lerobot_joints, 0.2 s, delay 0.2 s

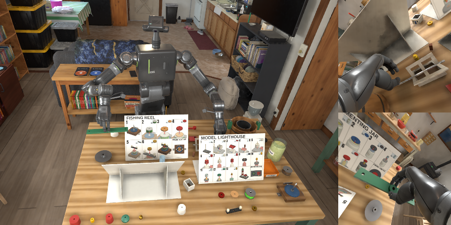R joints 41 54 -23 101 43 -84 32, 499 -395 291, 5 -2 -100, 98 -20 5, 20, tips 15 27 124, 24 61 125, 6 64 125, -10 43 56, -22 42 51. L joints 26 38 -22 88 38 -65 10, 514 321 112, 0 0 -100, -99 12 0, 15, tips 16 -32 123, 24 -62 125, 6 -62 124, -10 -40 65, -21 -39 59. Torso joints 381. Base. Camera 1568 -360 1161, -78 24 -58, 25 97 6
{"right_j1.pos": 40.5, "right_j2.pos": 54.0, "right_j3.pos": -22.6, "right_j4.pos": 100.9, "right_j5.pos": 43.3, "right_j6.pos": -83.9, "right_j7.pos": 31.8, "right_grip.pos": 21, "right_thumb_x.pos": 15.0, "right_thumb_y.pos": 27.1, "right_thumb_z.pos": 123.8, "right_index_x.pos": 23.6, "right_index_y.pos": 61.0, "right_index_z.pos": 125.3, "right_middle_x.pos": 6.2, "right_middle_y.pos": 63.8, "right_middle_z.pos": 125.2, "right_ring_x.pos": -10.0, "right_ring_y.pos": 43.3, "right_ring_z.pos": 55.5, "right_little_x.pos": -21.9, "right_little_y.pos": 41.9, "right_little_z.pos": 50.5, "left_j1.pos": 26.4, "left_j2.pos": 38.1, "left_j3.pos": -22.2, "left_j4.pos": 88.2, "left_j5.pos": 37.7, "left_j6.pos": -65.1, "left_j7.pos": 10.2, "left_grip.pos": 15, "left_thumb_x.pos": 15.5, "left_thumb_y.pos": -32.4, "left_thumb_z.pos": 123.3, "left_index_x.pos": 23.7, "left_index_y.pos": -62.0, "left_index_z.pos": 124.6, "left_middle_x.pos": 6.0, "left_middle_y.pos": -62.2, "left_middle_z.pos": 124.3, "left_ring_x.pos": -10.0, "left_ring_y.pos": -40.2, "left_ring_z.pos": 64.8, "left_little_x.pos": -21.3, "left_little_y.pos": -38.9, "left_little_z.pos": 58.6, "t1.pos": 380.8, "forward.pos": 0.0, "left.pos": 0.0, "turn_left.pos": 0.0}

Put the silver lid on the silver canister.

{"right_j1.pos": 40.6, "right_j2.pos": 54.0, "right_j3.pos": -22.6, "right_j4.pos": 100.8, "right_j5.pos": 43.3, "right_j6.pos": -83.9, "right_j7.pos": 31.7, "right_grip.pos": 6, "right_thumb_x.pos": 16.5, "right_thumb_y.pos": 44.8, "right_thumb_z.pos": 118.3, "right_index_x.pos": 22.7, "right_index_y.pos": 52.5, "right_index_z.pos": 122.6, "right_middle_x.pos": 5.7, "right_middle_y.pos": 55.4, "right_middle_z.pos": 122.0, "right_ring_x.pos": -10.3, "right_ring_y.pos": 42.7, "right_ring_z.pos": 55.6, "right_little_x.pos": -21.5, "right_little_y.pos": 41.9, "right_little_z.pos": 50.5, "left_j1.pos": 23.5, "left_j2.pos": 39.2, "left_j3.pos": -21.6, "left_j4.pos": 84.3, "left_j5.pos": 39.8, "left_j6.pos": -59.3, "left_j7.pos": 6.0, "left_grip.pos": 21, "left_thumb_x.pos": 15.2, "left_thumb_y.pos": -29.2, "left_thumb_z.pos": 124.8, "left_index_x.pos": 23.7, "left_index_y.pos": -64.9, "left_index_z.pos": 126.0, "left_middle_x.pos": 6.3, "left_middle_y.pos": -64.7, "left_middle_z.pos": 125.7, "left_ring_x.pos": -10.0, "left_ring_y.pos": -40.2, "left_ring_z.pos": 66.4, "left_little_x.pos": -21.2, "left_little_y.pos": -38.8, "left_little_z.pos": 60.1, "t1.pos": 380.9, "forward.pos": 0.0, "left.pos": 0.1, "turn_left.pos": 0.0}
